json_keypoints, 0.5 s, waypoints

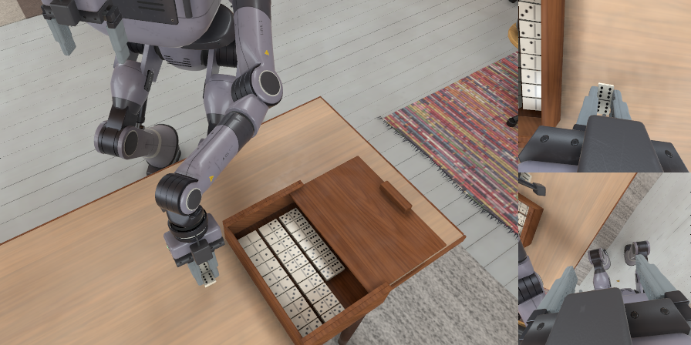R 399 62 934, 0 0 -100, 0 -100 0, 94. L 631 304 616, 21 18 -96, 67 -75 0, 23. Camera 948 487 1407, -59 -14 -80, -22 97 0
{"right": {"points": [398.6, 62.1, 1053.9, 398.5, 119.1, 933.9, 398.6, 5.1, 933.9]}, "left": {"points": [606.5, 281.8, 731.7, 645.7, 287.9, 616.5, 617.3, 319.7, 616.4]}}

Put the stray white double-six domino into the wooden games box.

{"left": {"points": [606.9, 281.7, 787.9, 638.3, 296.1, 672.6, 624.7, 311.3, 672.5]}}
